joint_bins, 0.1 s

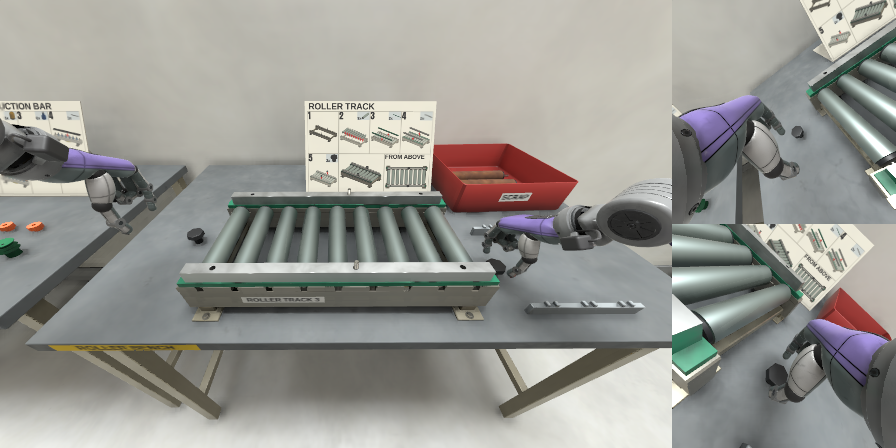R joints 119 81 -92 109 76 -48 18, 527 -349 850, 0 0 -100, 97 24 0, 33, tips 15 13 124, 15 80 126, 6 43 74, -10 40 66. L joints 116 79 -67 110 75 -74 32, 527 358 967, 0 0 -100, -100 -1 0, 33, tips 15 -13 124, 15 -80 126, 6 -43 74, -10 -40 66. Torso joints 316. Base. Head 0 39. Camera 201 0 1208, 78 0 -63, 0 -100 0

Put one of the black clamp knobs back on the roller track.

127 128 128 128 127 129 128 87 128 128 128 128 128 128 128 128 128 128 128 128 128 128 128 128 128 128 128 89 128 128 128 128 128 128 128 128 128 128 128 128 128 128 128 128 128 128
